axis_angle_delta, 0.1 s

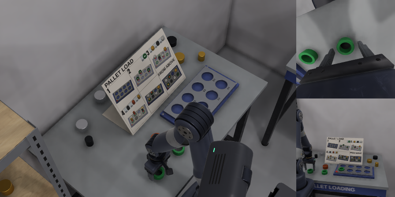R 322 14 35, 0 0 -100, 0 100 0, 77. Base. Camera -172 582 1616, 40 -43 -81, -77 -64 -4

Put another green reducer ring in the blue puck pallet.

position: 0.0 0.0 -0.7
base: 0.0 0.0 0.0
